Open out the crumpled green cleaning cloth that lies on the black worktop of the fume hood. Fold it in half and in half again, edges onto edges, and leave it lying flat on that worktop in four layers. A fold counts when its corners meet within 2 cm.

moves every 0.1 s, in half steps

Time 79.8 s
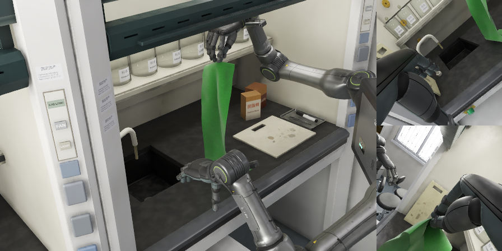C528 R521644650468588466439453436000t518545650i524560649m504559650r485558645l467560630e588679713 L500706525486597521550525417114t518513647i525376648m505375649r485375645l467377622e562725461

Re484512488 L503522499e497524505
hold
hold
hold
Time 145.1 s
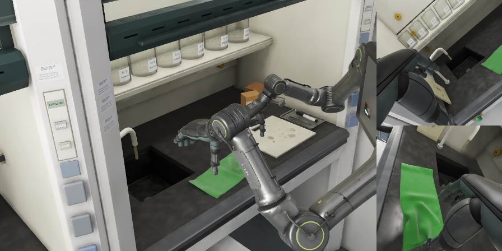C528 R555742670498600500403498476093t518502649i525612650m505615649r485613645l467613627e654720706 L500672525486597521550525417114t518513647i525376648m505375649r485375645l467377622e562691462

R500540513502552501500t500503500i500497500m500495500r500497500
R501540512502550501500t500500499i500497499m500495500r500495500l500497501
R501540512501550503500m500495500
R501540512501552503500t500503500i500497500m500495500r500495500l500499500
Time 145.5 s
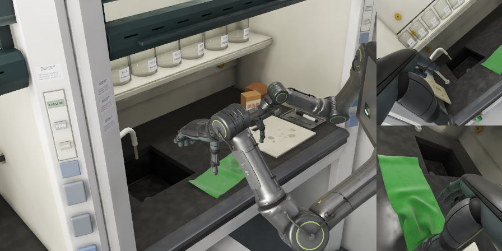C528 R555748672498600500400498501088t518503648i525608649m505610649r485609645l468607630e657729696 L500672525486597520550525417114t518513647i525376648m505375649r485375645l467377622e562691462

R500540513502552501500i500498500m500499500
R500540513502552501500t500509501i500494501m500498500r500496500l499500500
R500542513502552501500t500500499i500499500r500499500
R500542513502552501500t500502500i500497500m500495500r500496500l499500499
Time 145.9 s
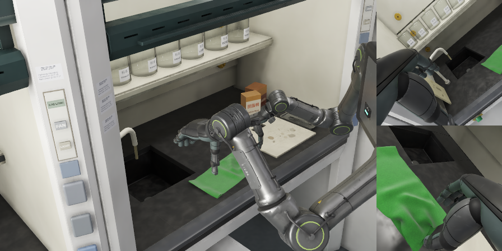C528 R554756675497600501406497534080t518508648i525605649m505607649r485605645l468603631e658736684 L500672525486597520550525417114t518513647i525376648m505375649r485375645l467377622e562691462

R502542514502552501500t500502500i500497500m500495500
R500540513502550501500t500504500i500496500m500495500
R501542512502546501500t500506500i500498500m500499500
R500542509502540501500t501514499i500494500m500497500
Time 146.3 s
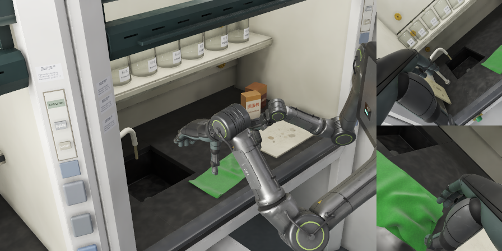C528 R554763677497600502419496558072t518512648i525601649m505602649r485602645l468600632e657742673 L500672525486597521550525417114t518513647i525376648m505375649r485375645l467377622e562691462

R501544507502530501500t500499500i500499500m500499500l499505498
R502546505500518500500t500497500l499504498
R501546503
R502544501t500497500
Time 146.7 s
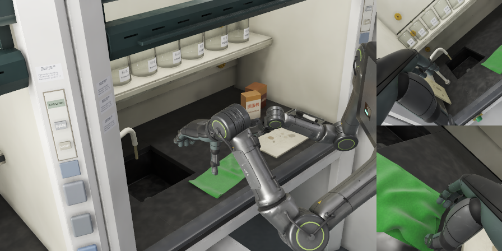C528 R554769678497600502425496566070t518512648i525600649m505601649r485602645l469600632e657745666 L500672525486597521550525417114t518513647i525376648m505375649r485375645l467377622e562691462

R503534499
R503524499
hold
R503506499
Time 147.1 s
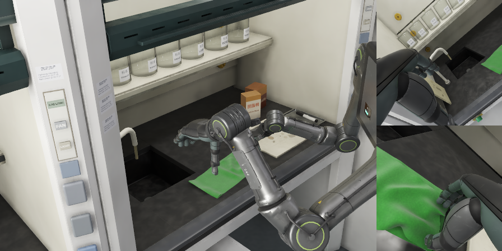C528 R554774678497600502425496566071t518511648i525600649m505601649r485602645l469599632e658745664 L501672525486597521550525417114t518513647i525376648m505375649r485375645l467377622e562691462

hold
hold
R502504501502502501500t500497500i500502500m500502500r500501500l499505499
R501502503t501497500l499506498
Rt501494500i500504500m500504500r500503500l499507498
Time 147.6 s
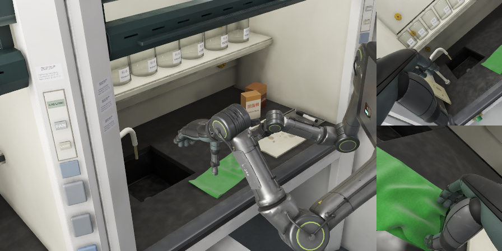C528 R554774678497600502426497567074t517510648i525602649m505602649r485602645l468603631e658745664 L500672525486597521550525417114t518513647i525376648m505375649r485375645l467377622e562691462

R498502504t501496500i500501500m500501500r500501500
R498502504t501492500i500504500m500504500r500504500l499506498
R497502505t501495500i500501500m500501500r500502500l499503499
R497502505t501492500i500505500m500504500r500505500l499506498
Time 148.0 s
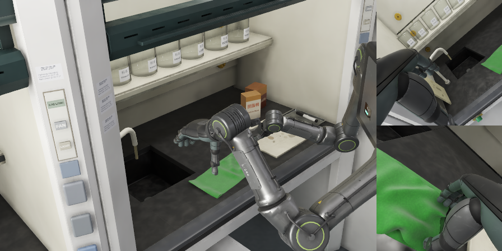C528 R553774678497600502426497567082t518505648i525605649m505605649r485606645l468605630e658745664 L500672525486597521550525417114t518513647i525376648m505375649r485375645l467377622e562691462

R497502505t501495500i500502500m500502500r500502500l499504499
R498502504t501492500i500505500m500505500r500505500l499507498
R498502504t501495500i500502500m500503500r500502500l500503499
R498502504t501493499i500505500m500505500r500505500l500504498
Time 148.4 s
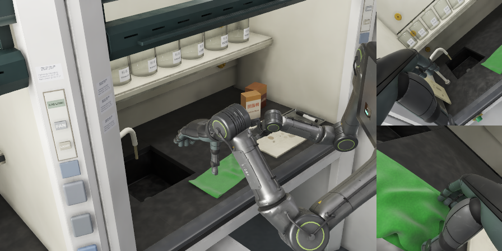C528 R552774679497600502426496567093t518498648i525609650m505610649r485610645l467611628e657745665 L500672525486597521550525417114t518513647i525376648m505375649r485375645l467377622e562691462

Rt500495499
R498502504t500494499i500505500m500504500r500505500l500505498
R498502504i500502500r500502500
R497502505t500495500i500504500m500504500r500504500l499507497
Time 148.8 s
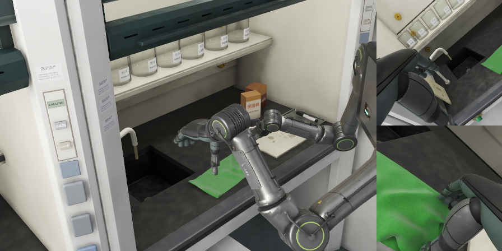C528 R551774680497600502426496567103t518493647i525614650m505614649r485615645l467615627e656745665 L500672525486597521550525417114t518513647i525376648m505375649r485375645l467377622e562691462

Rt500497500i500502500m500502500r500502500l500503499
R500502504t500496500i500504500m500504500r500504500l500503498
R500502504
R500502504t500499501l500502499
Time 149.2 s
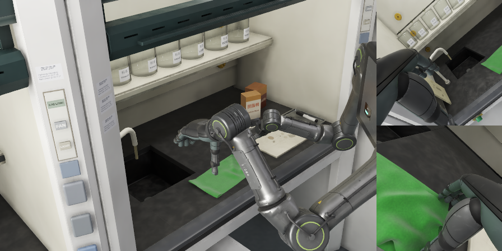C528 R551774680497600502426497567112t518488647i525619650m504618649r485619645l467618625e656744666 L500672525486597521550525417114t518513647i525376648m505375649r485375645l467377622e562691462

R498502504t500502501
hold
R502500501t500504501
R504492502t501506501
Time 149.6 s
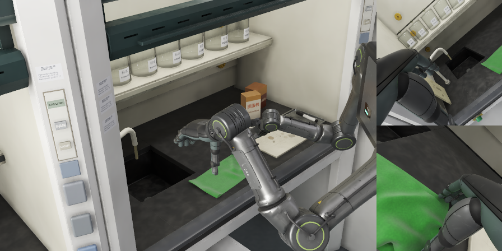C528 R551774681497600502426497567112t518488647i525619650m504618649r485619645l467619625e655744667 L500672525486597521550525417114t518513647i525376648m505375649r485375645l467377622e562691462

R504482502t501507501
R502464501t501506501
R502446501t500502500 L503498499
R500436500t499499500
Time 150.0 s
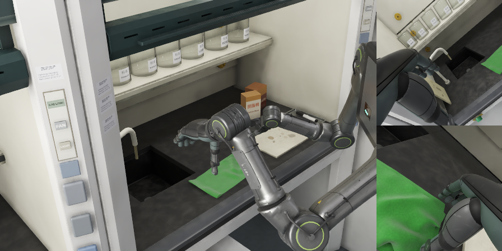C528 R551768681497600503426496567106t519495648i525619650m504618649r485619645l467619625e654744668 L500672525486597521550525417114t518513647i525376648m505375649r485375645l467377622e562691462

R502434501
R503444499
R503456499
R503474499
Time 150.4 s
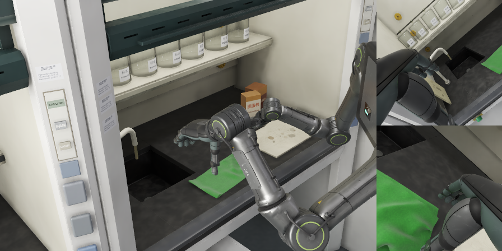C528 R551760681496600503426496567107t518493648i525619650m504618649r485619645l467619625e651742672 L500672525486597521550525417114t518513647i525376648m505375649r485375645l467377622e562691461

hold
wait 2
R503500499t500501500i500499500m500499500r500499500l500502499
R504502497t500504500i500496500m500496500r500496500l500499500
R506508496t500505500m500495500
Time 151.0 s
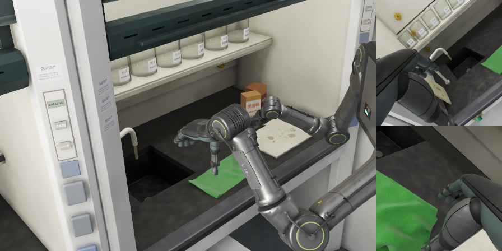C528 R551759681497600503426496567105t518495648i525617650m505617649r485618645l467619624e651741673 L500672525486597521550525417114t518513647i525376648m505375649r485375645l467377622e562691461

R510512493498500499500t500504500i500497500m500495500r500496500l500497501
R511514492t500504500i500497500m500496500r500496500l500496502
R511516492t500504500i500497500m500495500r500496500l500494503
R511516492t500504500i500497500m500495500r500496500l500494503
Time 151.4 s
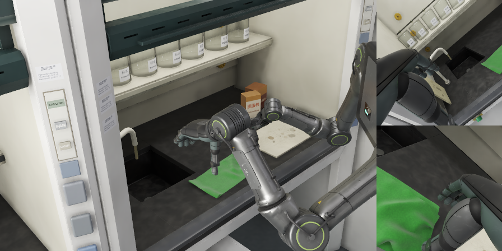C528 R552761680497600502426497567093t518500648i525612650m505611649r485612645l467614626e652742671 L500672525486597521550525417114t518513647i525376648m505375649r485375645l467377622e562691461

R511518492499500497500t500504500i500497500m500495500r500496500l500494503
R512516493t500504500i500497500m500496500r500496500
R512516493t500504500i500496500m500496500r500496500l500495502
R512516493t500504500m500496500r500495500
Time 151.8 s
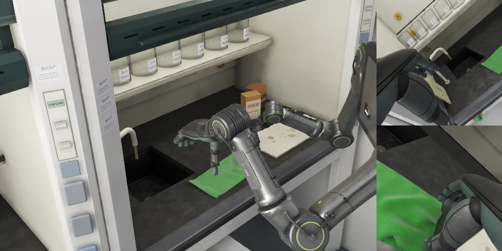C528 R554764679498600501426498567084t518505648i525609650m505605649r485607645l467608629e654743669 L500672525486597521550525417114t518513647i525376648m505375649r485375645l467377622e562691461

R511518492t500504500i500497500r500496500
R510520493i500497500r500497500
R507526494498500499500i500497500
R506532496i500497500
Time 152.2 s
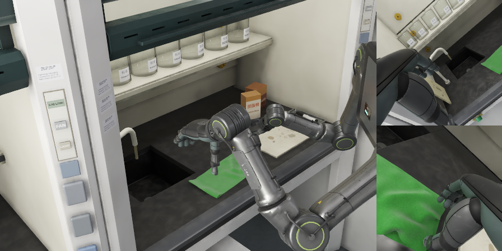C528 R555768677499600501426498567077t518509648i525605650m505603649r485603645l467606630e656745666 L500672525486597521550525417114t518513647i525376648m505375649r485375645l467377622e562691461

R504538497t500502500i500501500m500499500
R503534499t500508500i500498500m500497500
R503526499t499500500m500499500
R503514499t500503500m500499500
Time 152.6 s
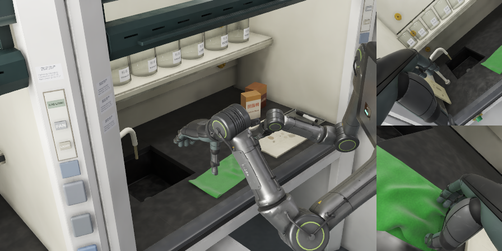C528 R555774677499600501426499567071t518513648i525603650m505601649r485603645l467606630e658745664 L500672525486597521550525417114t518513647i525376648m505375649r485375645l467377622e562691461

R503508499t500496500m500502500l500502499
Rt500496500
Rt500495500
Rt500495500
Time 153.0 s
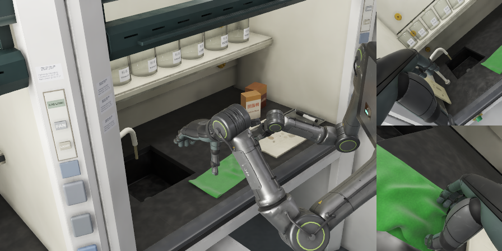C528 R555774677499600501426499567073t517511648i525602650m505601649r485603645l468604631e658745664 L500672525486597521550525417114t518513647i525376648m505375649r485375645l467377622e562691461

Rm500502500l499503499
Rt501493500i500502500m500504500r500502500
R502504501m500505500
R501504503t501491499i500504499m500506500r500503500l500505498
R500504504t501491499i500504499m500506500
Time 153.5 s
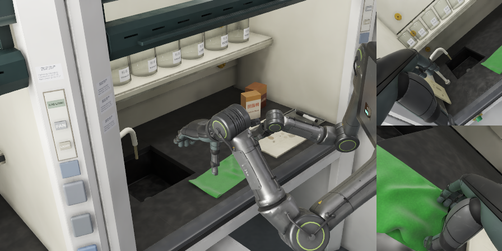C528 R555774677499600500426499567079t518508648i525604649m505605649r485605645l468603631e658745664 L500672525486597521550525417114t518513647i525376648m505375649r485375645l467377622e562691462

R498504504t501490499i500505499m500507500r500503500l499507498
R497504505t500492499i500505500m500507500r500503500l499507498
R497504505t500493500i500502501m500507501r500503500
R497504505t500493500i500502501m501507501r500503500l500504498
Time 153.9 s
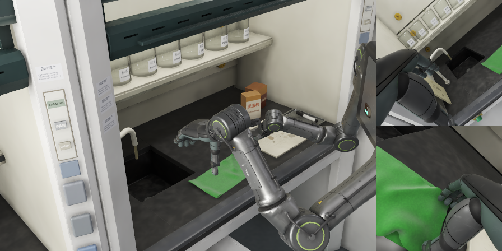C528 R554774678499600501426499567093t518499647i525609649m505610649r485609645l467610628e657745665 L500672525486597521550525417114t518513647i525376648m505375649r485375645l467377622e562691461

R498504504i500502500m501508501r500504500l500503499
R498504504t500495500i500504500m500508500r500504500l500504499
R497504505t500494500i500505500m500510500r500505500l500504498
R497504505i500503500
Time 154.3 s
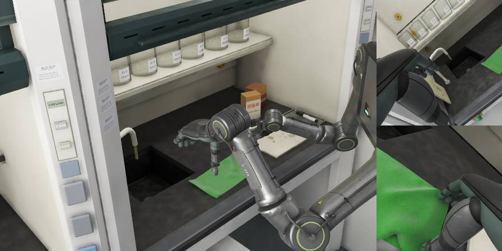C528 R553774678499600501426499567100t518496648i525613649m505614649r485613645l467613627e657745665 L500672524486597521550525417114t518513647i525376648m505375649r485375645l467377622e562691461

R497504505t500493499i500503500m500509500r500504500l499504498
R500504504m500506500l499505498
R500504504t501493499i500504500m500507500r500504500l499507497
R500504504m500506499
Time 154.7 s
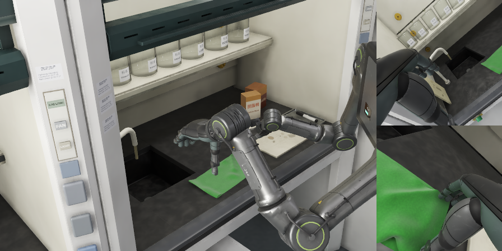C528 R552774679499600501426499567112t518491648i525618649m505623649r485618645l467617625e656745666 L500672525486597521550525417114t518513647i525376648m505375649r485375645l467377622e562691462

R498504504
Rt500504501i500498500m500501500r500498500l500499501
R501498503t500513503i500494501m500496501r500496500l500497501
R502488501t500522504i500491501m500492501
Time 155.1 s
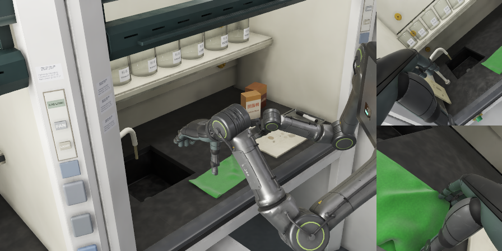C528 R552774680499600500426499567108t518493649i525615650m505623649r485616645l467616626e655744667 L500672525486597521550525417114t518513647i525376648m505375649r485375645l467377622e562691461

R504474502t500524504i500490502m500492501
R502456501t500516502i500494501
R502440501t500486497i500509498m500501499r500504500l500503499
R500430500i500511498m500502499
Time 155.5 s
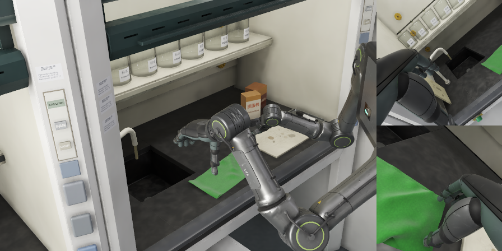C528 R552767680499600501426499567093t518504650i525613650m505617649r485617645l467618625e654743669 L500672525486597521550525417114t518513647i525376648m505375649r485375645l467377622e562691461

R502434501t500483497
R502448501
R503466499
R503480499
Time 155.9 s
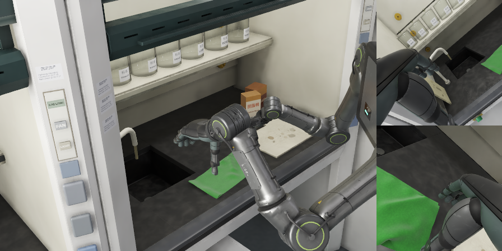C528 R552760680499600501426499567108t518492648i525619649m505619649r485619645l467619625e651741673 L500672525486597521550525417114t518513647i525376648m505375649r485375645l467377622e562691461

hold
hold
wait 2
R494498493500494500500t500503500i500497500m500497500r500498500l500498501
R487496485500486500500t500504501i500498501m500498501r500494500l500496502
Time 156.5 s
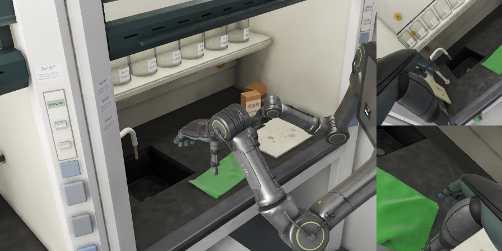C528 R552759680499600501426499567107t518493648i525618649m505618649r485619645l467618625e650741674 L500672525486597521550525417114t518513647i525376648m505375649r485375645l467377622e562691461

R474492470500476500500t500513502i500493501m500496500l500496502
R465488457500466500500t500501500i500498500r500500499l500499500
R455484446500456500500t500500499i500498499m500496500r500499500l500498501
R449482439499450502500t500498498i500498499m500495500r500496500l500496502
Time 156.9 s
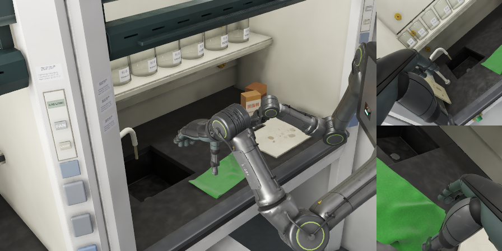C528 R547758674499600501415499553097t518499649i525614650m505614649r485615645l467613627e646741672 L500672525486597521550525417114t518513647i525376648m505375649r485375645l467377622e562691461

R446482437499448502500t500505499i500497500m500495500l500496502
R446484435499448502500t500509500i500494500m500495500r500495500l500496502
R446482435499448502500t500505500i500495500m500495500r500496500l500496501
R446484435499448502500t500505500i500495500m500495500r500494500l500495501
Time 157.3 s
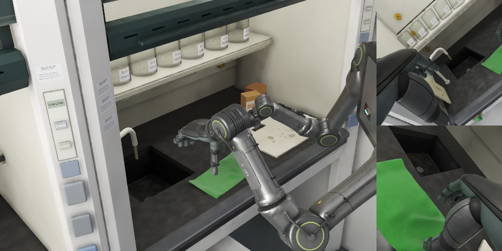C528 R538755664499600500404499527085t518505648i525608649m505608649r485609645l467608629e639741669 L500672525486597521550525417114t518513647i525376648m505375649r485375645l467377622e562691461

R446486437499448502500t500504500i500495500m500495500l500495501
R444488436499448502500t500505500i500494500m500495500r500495500l500495500
R444496436499448502500t500504500m500495500r500495500l500495500
R445504434499448502500t500505500i500495500m500495500r500494500l500496500
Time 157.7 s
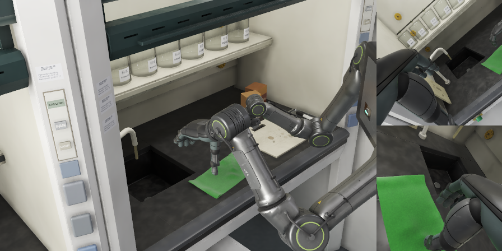C528 R530753655498600500400498501075t518509648i525602649m505602649r485604645l467601630e629739667 L500672525486597521550525417114t518513647i525376648m505375649r485375645l467377622e562691461

R446512435499448502500i500495500m500495500r500495500l500496500
R446518435497448501500t500505500i500494500m500495500r500495500l500495500
R446520435497448501500t500504500i500495500m500495500r500495500
R446520437497448501500t500505500i500494500m500494500r500494500l500496500
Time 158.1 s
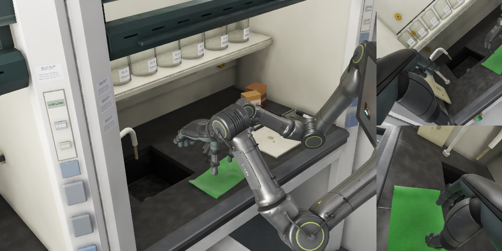C528 R519756643499600499405498468063t518515648i525595649m505596649r485596645l467595630e620738662 L500672525486597521550525417114t518513647i525376648m505375649r485375645l467377622e562691461

R446522437499448502500t500507500i500495500m500495500r500495500l500495500
R446522437499448502500t500510500i500495500m500495500r500495500l500495500
R447520438499450502500t500504500i500495500m500495500r500495500l500496500
R452518442499454502500t500504500i500495500m500495500r500495500
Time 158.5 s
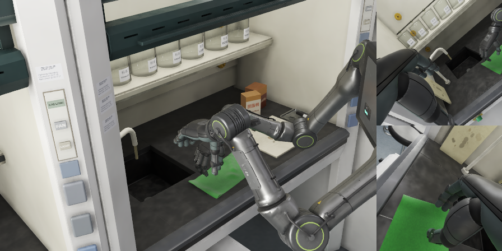C528 R510760633499600499418498442048t518524648i525589649m505589649r485590645l467590630e609734657 L500672525486597520550525417114t518513647i525376648m505375649r485375645l467377622e562691461

R462514454499464502500t500503500i500498500m500499500
R473510468499474502500t501512498i500494499m500497499
R486504482499484502500t500501500i500499500m500499500
R495500491
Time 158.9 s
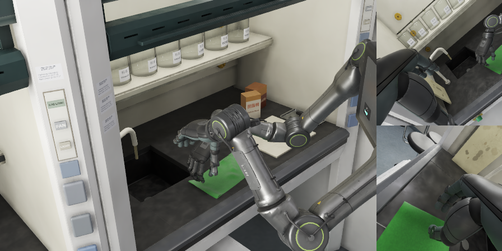C528 R504762626498600499430498429036t519531647i525583649m505586649r485586645l467589630e602730653 L500672524486597521550525417114t518513647i525376648m505375649r485375645l467377622e562691461

hold
hold
hold
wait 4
R501500503
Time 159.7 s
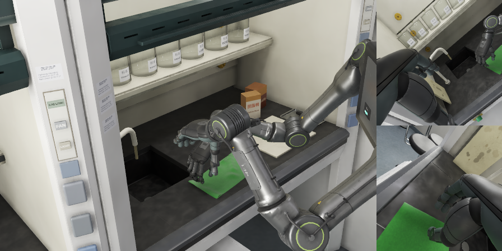C528 R504762626498600498431497428042t518526648i525585649m505586649r485586645l467589630e602730653 L500672524486597521550525417114t518513647i525376648m505375649r485375645l467377622e562691461

hold
hold
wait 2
R503506499
R503516499
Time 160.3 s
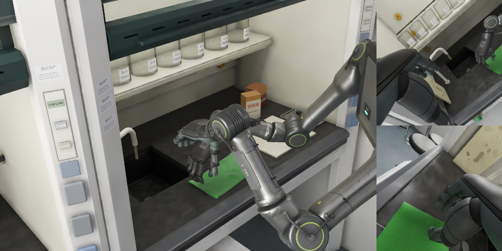C528 R504763626498600498431497428042t518526648i525585649m505586649r485586645l467589630e602730653 L500672525486597521550525417114t518513647i525376648m505375649r485375645l467377622e562691461

R501534498501500498500
R499546497
R499550497
R501544498
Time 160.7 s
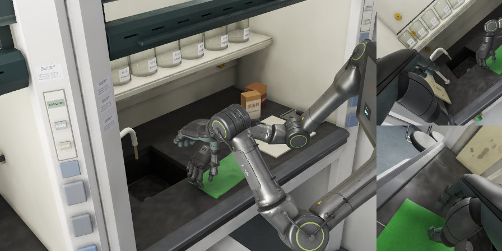C528 R504769625499600499431498428042t518526648i525585649m505586649r485586645l467589630e602731652 L500672525486597521550525417114t518513647i525376648m505375649r485375645l467377622e562691461

R503534499
R502524501
hold
hold
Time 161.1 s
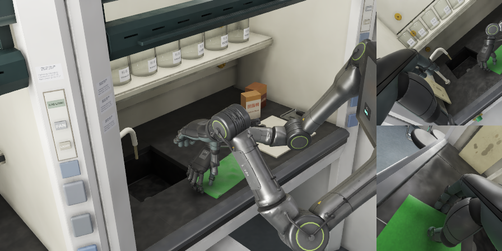C528 R503774625499600499431498428042t518526648i525585649m505586649r485586645l467589630e603731651 L500672525486597521550525417114t518513647i525376648m505375649r485375645l467377622e562691461

hold
hold
R503504499500500500500t500502500i500498500m500498500r500498500l500498500
Ri500499500m500499500r500495500l500495500
Rt500506499i500497500m500499500r500494500l500494500
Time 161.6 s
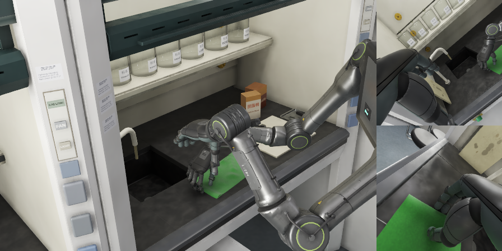C528 R503774625499600499431499428040t518526648i525584649m505584649r485584645l467587630e602731651 L500672524486597521550525417114t518513647i525376648m505375649r485375645l467377622e562691461

Rt500511498i500495499m500498499r500495500l500495500
R502502501t501511498i500495499m500497499r500497500l500497500
Ri500496499r500498500l500498500
Rt501506499i500497499m500497500r500498500l500498500
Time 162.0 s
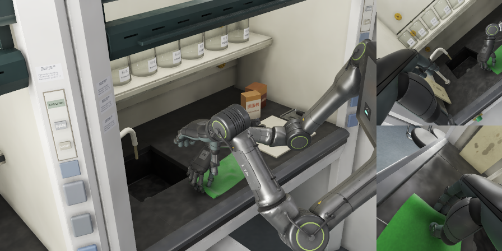C528 R503774625499600499431499428027t519536646i525579648m505582648r485579645l467582630e602731650 L500672525486597521550525417114t518513647i525376648m505375649r485375645l467377622e562691461

Ri500497500r500498500l500498500
Rr500498500l500498500
Rt500503500i500497500m500498500r500498500l500498500
Rt500503500r500498500l500498500
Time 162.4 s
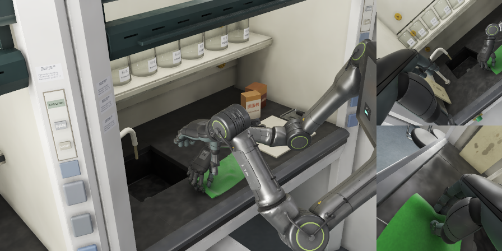C528 R503774625499600499431499428021t519539646i525576648m505579648r485577645l467579630e603731651 L500672524486597521550525417114t518513647i525376648m505375649r485375645l467377622e562691461

Rt500503500i500497500m500498500r500498500l500498500
Rt500503500i500497500m500497500r500497500l500497500
Rt500503500
Rt500504500i500497500m500497500r500497500l500497500
